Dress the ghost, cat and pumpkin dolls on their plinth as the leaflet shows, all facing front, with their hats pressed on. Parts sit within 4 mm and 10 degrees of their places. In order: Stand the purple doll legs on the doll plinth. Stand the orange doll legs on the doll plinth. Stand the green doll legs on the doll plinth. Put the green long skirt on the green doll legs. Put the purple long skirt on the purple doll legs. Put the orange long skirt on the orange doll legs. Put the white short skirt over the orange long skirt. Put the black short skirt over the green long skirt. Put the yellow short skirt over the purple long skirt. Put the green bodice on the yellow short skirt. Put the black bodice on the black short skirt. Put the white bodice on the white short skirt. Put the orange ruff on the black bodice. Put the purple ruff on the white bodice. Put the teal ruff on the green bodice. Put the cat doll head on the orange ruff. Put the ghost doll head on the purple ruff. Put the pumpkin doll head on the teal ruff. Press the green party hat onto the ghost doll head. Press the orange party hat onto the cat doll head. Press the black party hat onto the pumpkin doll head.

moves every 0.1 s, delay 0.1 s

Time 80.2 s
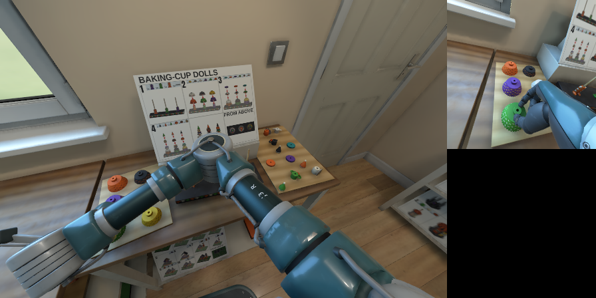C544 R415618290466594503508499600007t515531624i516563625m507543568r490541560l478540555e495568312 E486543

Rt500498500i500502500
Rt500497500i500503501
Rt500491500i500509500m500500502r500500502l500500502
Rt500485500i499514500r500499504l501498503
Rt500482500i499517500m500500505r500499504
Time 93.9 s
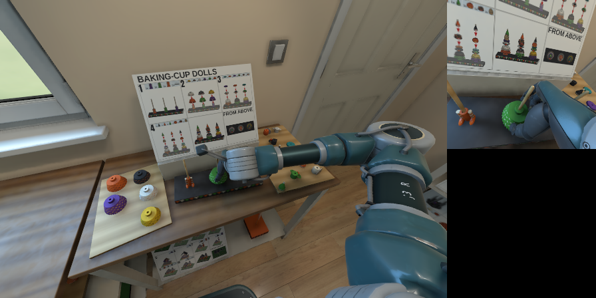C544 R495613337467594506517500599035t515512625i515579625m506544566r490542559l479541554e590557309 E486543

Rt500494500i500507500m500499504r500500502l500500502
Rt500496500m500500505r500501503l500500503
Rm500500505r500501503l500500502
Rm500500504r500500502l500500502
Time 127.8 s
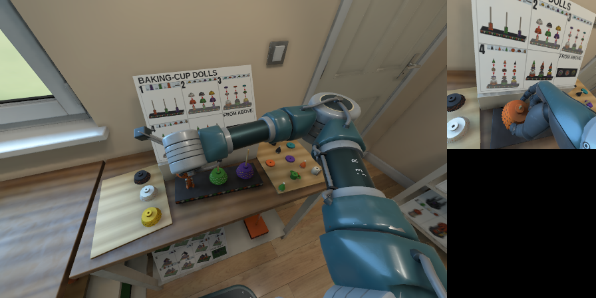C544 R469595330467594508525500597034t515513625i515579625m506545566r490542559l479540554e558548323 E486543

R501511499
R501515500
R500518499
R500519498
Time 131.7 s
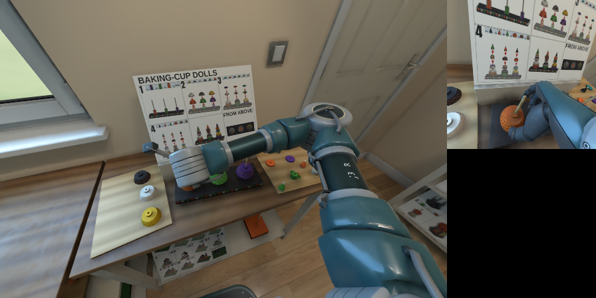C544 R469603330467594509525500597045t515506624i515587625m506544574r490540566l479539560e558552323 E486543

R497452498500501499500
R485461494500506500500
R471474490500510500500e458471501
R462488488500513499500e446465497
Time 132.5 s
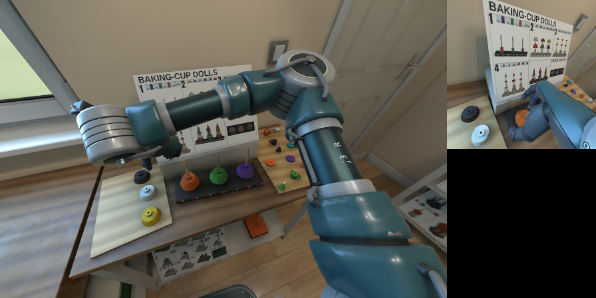C544 R451581324471594516548500587045t515506624i515588625m506544574r490540566l479539560e530527319 E486543

R472533496501505500500
R478539499e472528503
R480540499e478546509
R482538499e483553509
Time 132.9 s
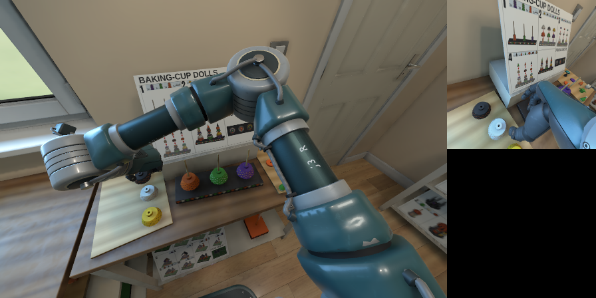C544 R439594323473594520557499582044t515506624i515587625m506544574r490540566l479539560e513529316 E486543

R484535499e486551506
R487531499e489547503
R490529499e492544501
R494526500e497538500
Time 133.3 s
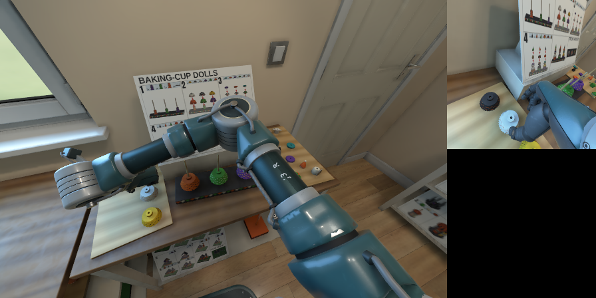C544 R432609323473594519557500582044t515506624i515587625m506544574r490540566l479539560e506550319 E486543

R497522500e499526499
R500518501e501519500
R500513500e502514500
R501511499e502516500
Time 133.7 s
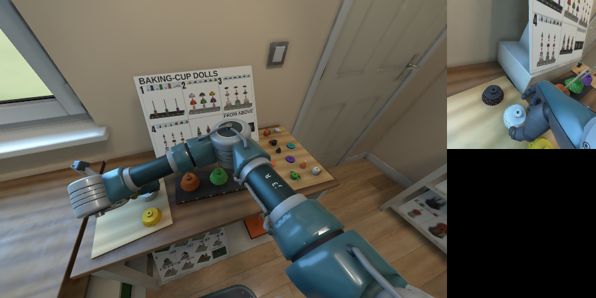C544 R430619323473594519557500582044t515506624i515587625m506544574r490540566l479539560e505562318 E486543

R501505499e503511500
R501503499
R500501499
hold
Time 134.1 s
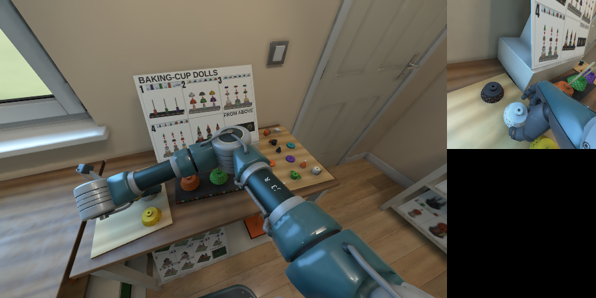C544 R430622323472594519557500582044t515506624i515587625m506544574r490540566l479539560e506567318 E486543

hold
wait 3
R500502499
R500505499
R500506499
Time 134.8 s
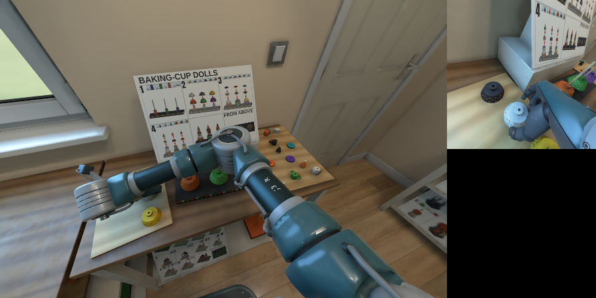C544 R430622323472594519557500582044t515506624i515587625m506544574r490540566l479539560e506567318 E486543

R500505499
R500503499
hold
hold
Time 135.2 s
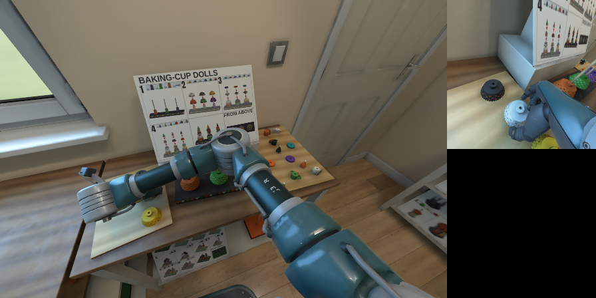C544 R430625323472594519557500582044t515506624i515587625m506544574r490540566l479539560e506568318 E486543

Rt500505500i500496500
hold
Rt500505500i500496500
Rt500504500i500495500
Rt500504500i500495500
Rt500504500i500495500
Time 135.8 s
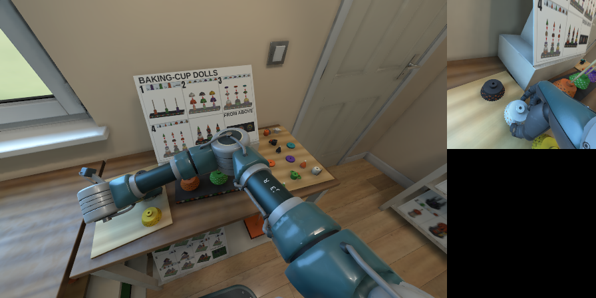C544 R430625323472594519557500582035t515513624i514581626m506544574r490540566l479539560e506568318 E486543

Rt501502500i501497500
Rt501505500i501495500m500500498r500500497l500500498
Rm500500497
Rt500506499i500494499m500500497r500500497l501500497
Rt500507499i500494499m500500497r500500497
Rm500500497l500500498
Rt500506500m500500497r499500497l500500498
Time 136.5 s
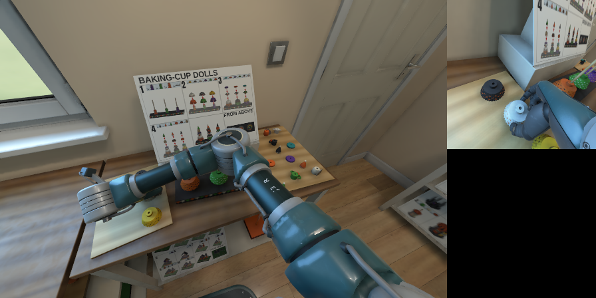C544 R430625323472594519557500582033t515514624i515579625m506544570r491540562l479539556e506568318 E486543

hold
hold
R500496499i501494500m500500499r500501499l500501499
R500490499
R501481498
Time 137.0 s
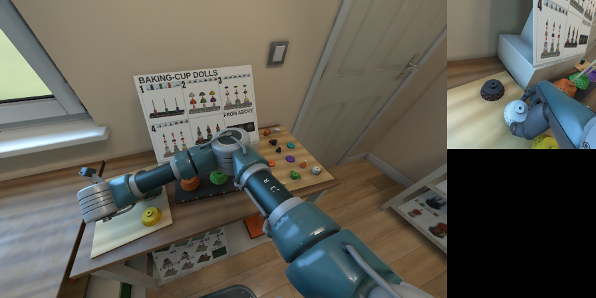C544 R430624323472594519557500582033t515514624i515579625m506544567r490540560l479540554e506568318 E486543

R501473497
R501465498
R502460499500499500500e503474503
R506459499e508466503
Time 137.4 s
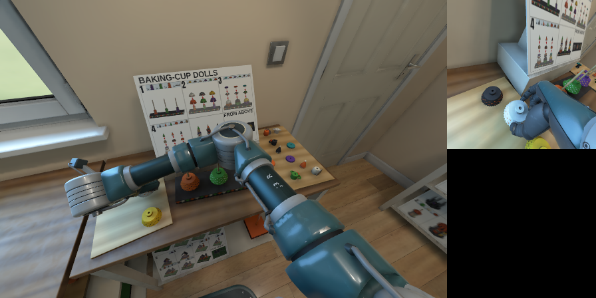C544 R430613323472594520557500582033t515514624i515579626m506544566r490541559l478540554e506562319 E486543

R512459500500498500500e513460503
R518461501e520456503
R523463502500498500500e525453501
R525466504500498500500e529453498
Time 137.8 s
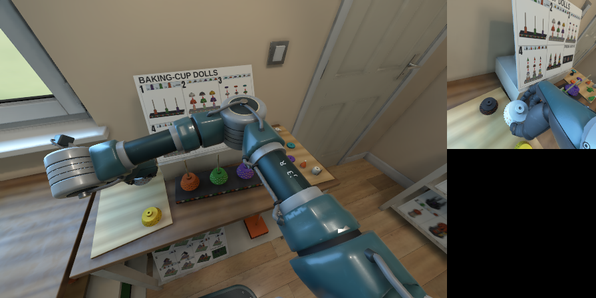C544 R435596323472594519555500584033t515514624i515579626m506544566r490541559l478540554e512546320 E486543

R527468505499498499500e533455495
R532475506499498499500e538464495
R537483507500498500500e543477498
R538491508500498500500e543481497
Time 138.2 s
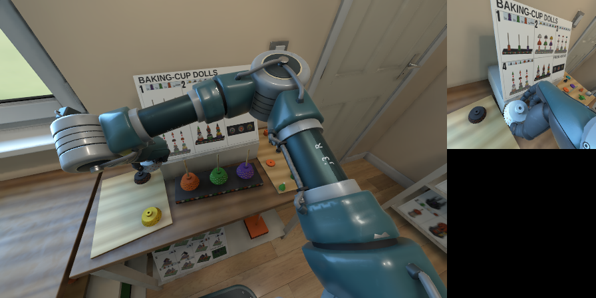C544 R447583325471594518552500585033t515514624i515579626m506544566r490541559l478540554e525527319 E486543

R536495507500498500500e540485496
R532499505e536494497
R527503505
R520509504500500499500
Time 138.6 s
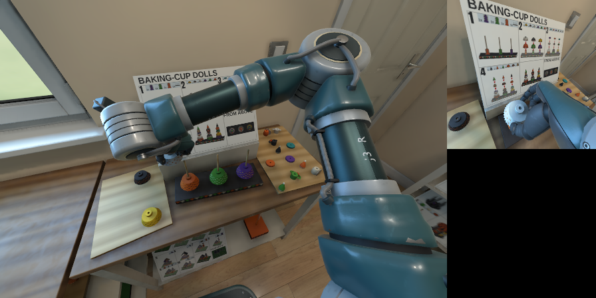C544 R462580328470594517550500587033t515514624i515579626m506544566r490541559l478540554e542521317 E486543

R513514503
R505516501
R501514500
R500509499
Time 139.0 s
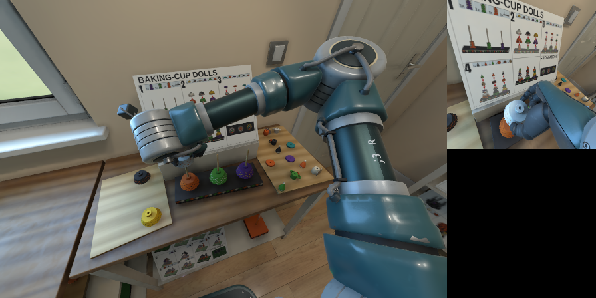C544 R469585330470594517550500587033t515514624i515579626m506544566r490541559l478540554e548524318 E486543

R500506499
hold
hold
hold
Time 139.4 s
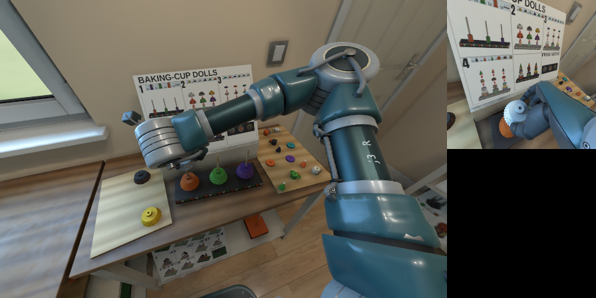C544 R469589330471594517550500587033t515514624i515579626m506544566r490541559l478540554e548525319 E486543

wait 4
R499500498
R499501498
R500503498
R500504498
R499505498
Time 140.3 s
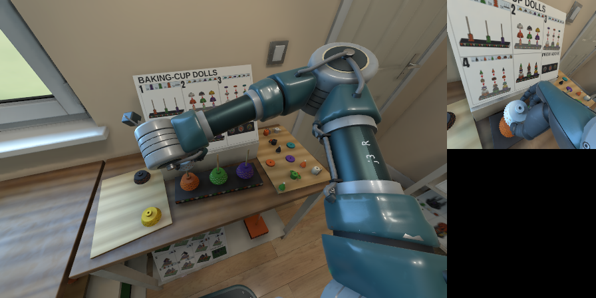C544 R469589330471594517550500587033t515514624i515579626m506544566r490541559l478540554e548526319 E486543

R499505499
R499506499
R500506499
R500506498
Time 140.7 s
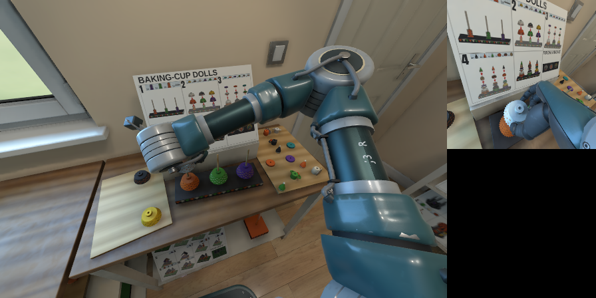C544 R469591330471594517550500587033t515514624i515579626m506544566r490541559l478540554e547527319 E486543

R499505499
R499505499
R499504499
hold
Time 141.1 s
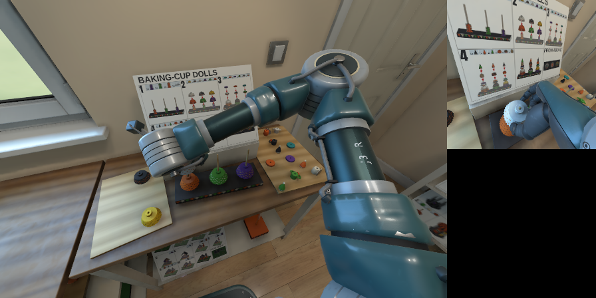C544 R469594330471594517550500587033t515514624i515579626m506544566r490541559l478540554e547528320 E486543

hold
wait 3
R499502499
R499505499
R499510499
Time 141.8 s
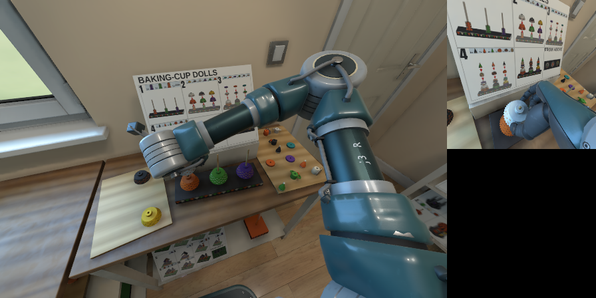C544 R469595330471594517550500587033t515514624i515579626m506544566r490541559l478540554e547529320 E486543

R499513499
R499515499
R500516499
R500515498
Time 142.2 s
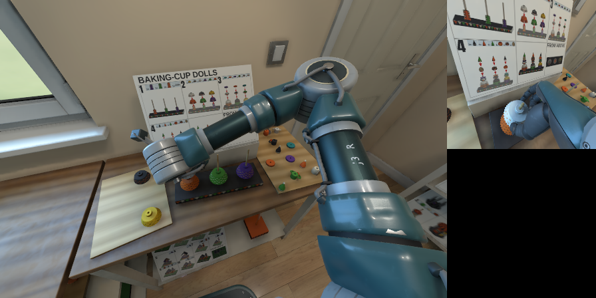C544 R469600330471594517550500587033t515514624i515579626m506544566r490541559l478540554e546532321 E486543

R499513498
R499512499
R500511499
R500509499
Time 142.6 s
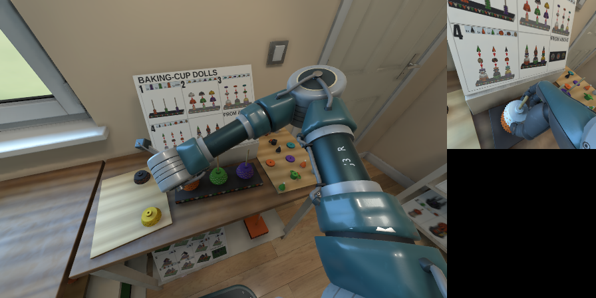C544 R469606330471594517550500587033t515514624i515579626m506544566r490541559l478540554e544535322 E486543

R500507499
R499506499
R499505499
R499503499
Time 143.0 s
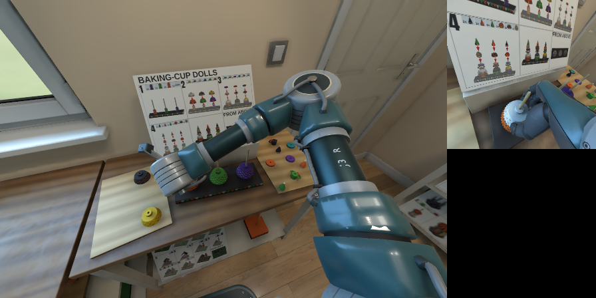C544 R469610330471594517550500587033t515514624i515579626m506544566r490541559l478540554e544537323 E486543

R499502499
hold
Rt500505500i500496500r500501500
Rt500502500i500499500r500501500
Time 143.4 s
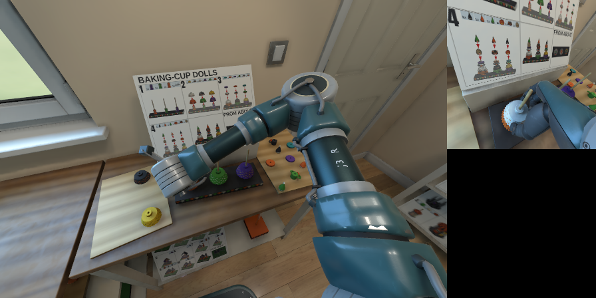C544 R469611330471594517550500587033t515514625i515580626m506544566r490541559l478540554e543538323 E486543

Rt500499500i500501500r500499500
Rt500498500i500501500r500499500
Rt500498500i500502500
Rt500497500i500502500
Rt500495500i500506500m500500501r500500501l500500501
Rt500495500m500500504r500500502l500499502
Rm500500506r500499503l500499504
Rm500500505r500499503l501499504
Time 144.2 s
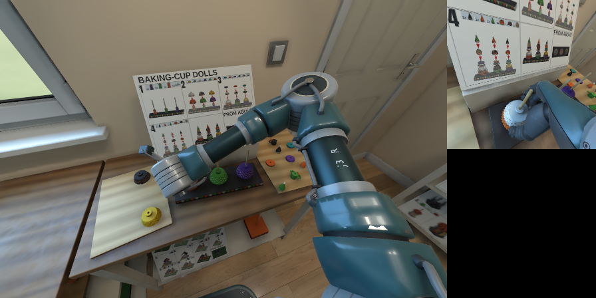C544 R469611330471594517550500587043t515507625i515587626m506544569r490540561l478540555e543538323 E486543

Rm500500503r500500502
Rm500500502r500500502
Rr500500502l500500501
Rr500500502
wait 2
R500495498
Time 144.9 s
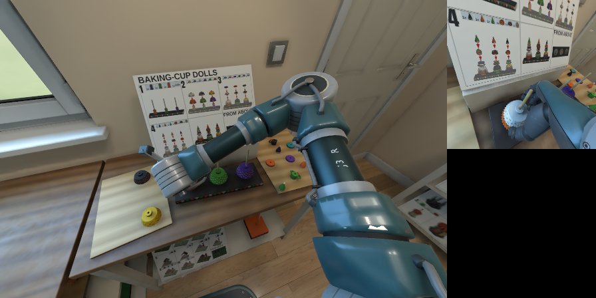C544 R469611330471594517550500587044t515506625i515587626m506544574r490540565l479539559e543538323 E486543

R499489498t500501500
R499480498t500505500i500495500m500500498r500501499l500500499
R500473499t500499500i500501500m499500500r500500501l500500501
R501463499t500498500m500500501l500500501e509477492
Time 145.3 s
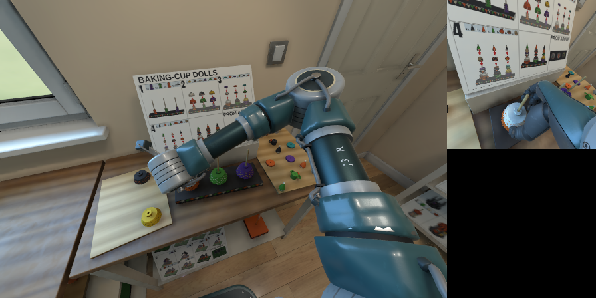C544 R469605330471594517550500587041t515508625i515584626m506544573r490540565l478539559e544535322 E486543

R500457499
R495454497
R488457496500502499500
R473471493499506499500t500505500i500496500m500500498r500501498l501500498
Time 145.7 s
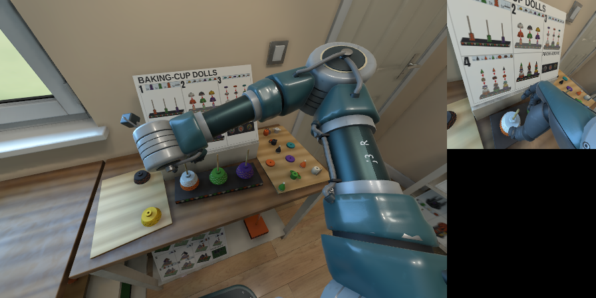C544 R468587329471594517550500586045t515506625i515588626m506544574r490540566l478539560e547526319 E486543

R459488490499509499500t501500500i500500499m499500500r500501500l501500500
R451497488500510499500t500503500i500497500m500500499r500500499l500500499
R451500487500510499500t500498500i500502500m500500501r500500501l500500501e440494488
R452500487500510499500e442497485
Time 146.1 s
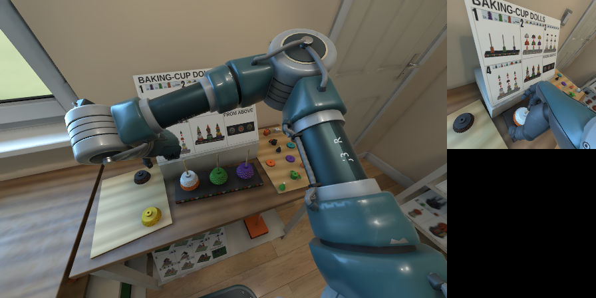C544 R451581326475595519561500579041t515508625i515585625m506544574r490540565l479539559e529521317 E486543

R452500490500509500500e445514489
R454509498499507500500e452524493
R459518509500505500500e459526492
R464524517e467533496
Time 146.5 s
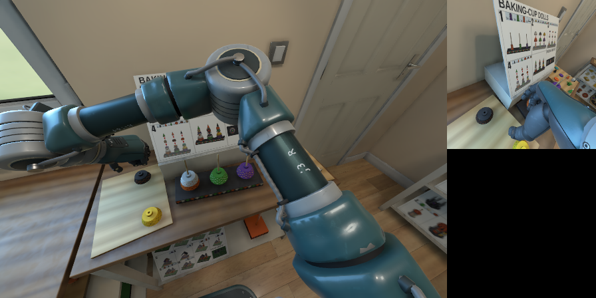C544 R432584324479595521570500571044t515506625i515587625m506544574r490540566l479539560e506526312 E486543

R469527522e474536498
R474530525e480538499
R480532524e484540499
R488535519e490539501
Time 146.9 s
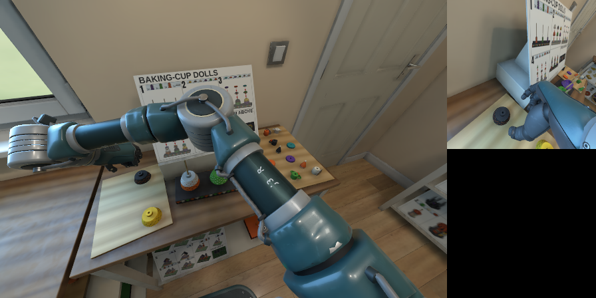C544 R419596333479595522571500570044t515506625i515587625m506544574r490540566l479539560e493540310 E486543

R494535515e495536502
R499532512e499532503
R502530508e501526503
R503526505
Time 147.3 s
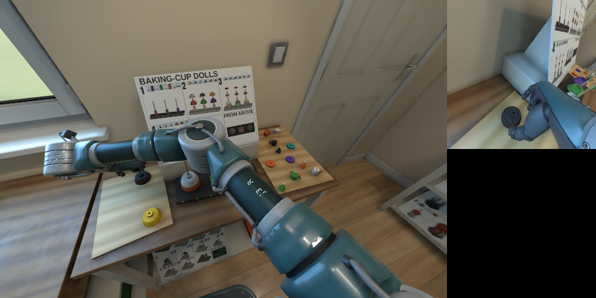C544 R416612339479595522571500570044t515506625i515587625m506544574r490540566l479539560e490556310 E486543

R503522503500500500500e503524501
R502517501
R502515499
R501509499
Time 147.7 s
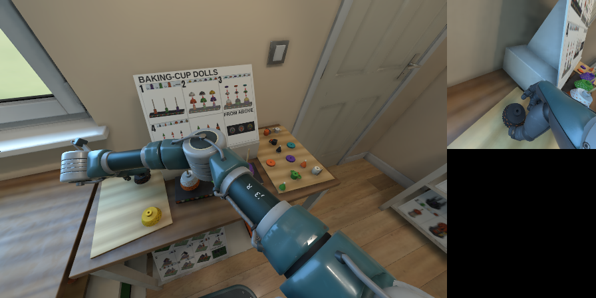C544 R417619341479595522571500570044t515506625i515587625m506544574r490540566l479539560e491563310 E486543

R500506499
R500503500
hold
hold
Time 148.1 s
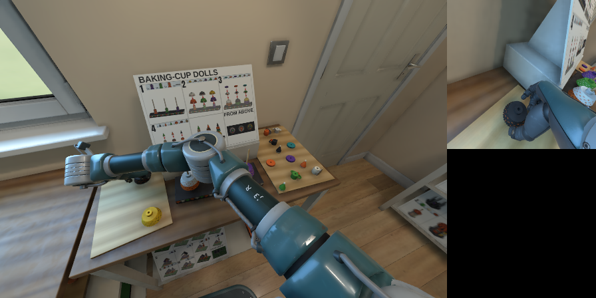C544 R417622341479595522571500570044t515506625i515587625m506544574r490540566l479539560e491565310 E486543

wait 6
R501499499
hold
hold
hold
R500502500t500502500i500498500l500500499
R500504500t500505500i500495500m500500497r500500497l500500498
R500505500t500501500i500499500m500500499r499500500l500500499
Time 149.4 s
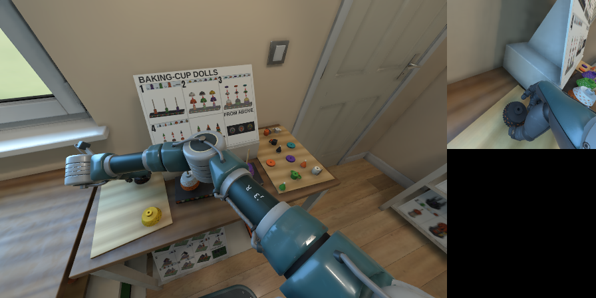C544 R417622341479595522571500570044t515507625i515587625m506544574r490540566l479539560e491565310 E486543

R500505500t500499500m500500501r500500501l500500501e499509498
Re500509499
Ri500501500
hold
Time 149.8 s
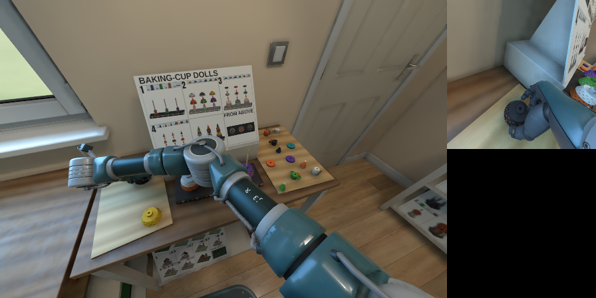C544 R417624341479595522571500570042t515508625i515586625m506544574r490540566l479539560e491568309 E486543

Rt500502500i500497500
Rt500504500i500495500
hold
Rt500504500i500495500
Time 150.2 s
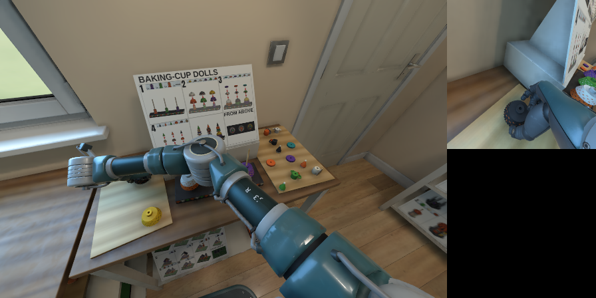C544 R417624341479595522571500570039t515509625i515583625m506544574r490540566l479539560e491567310 E486543

Rt500503500i500495500
Rt500503500i500495500
Rt500499500i500499500
Rt500504500i500495500m500500498r500500498l500500499
Rt501505499i501495499m500500497r500500497l501500497
Rt501507499i501494499m500500497
